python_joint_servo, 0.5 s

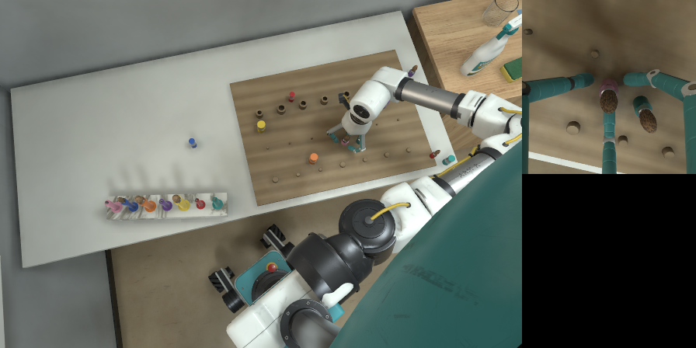R joints 73 105 -101 117 -100 63 -39, 259 -481 24, 0 0 -100, -60 -80 0, 40, tips 0 -27 199, 23 13 200, -23 14 199. Torso joints 381. Base. Camera 91 1 1212, 20 -16 -97, -62 -79 0
arm.servo_j([1.281, 1.826, -1.759, 2.036, -1.742, 1.100, -0.682])
arm.gripper.move(0.040)
arm.move_thumb(0.000, -0.027, 0.199)
arm.move_index(0.023, 0.013, 0.200)
arm.move_middle(-0.023, 0.014, 0.199)
torso.move(0.381)
base.move(0.000, 0.000, 0.000)

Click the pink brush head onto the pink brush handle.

arm.servo_j([1.278, 1.822, -1.762, 2.032, -1.745, 1.094, -0.681])
arm.gripper.move(0.020)
arm.move_thumb(0.000, -0.014, 0.199)
arm.move_index(0.012, 0.007, 0.200)
arm.move_middle(-0.014, 0.008, 0.199)
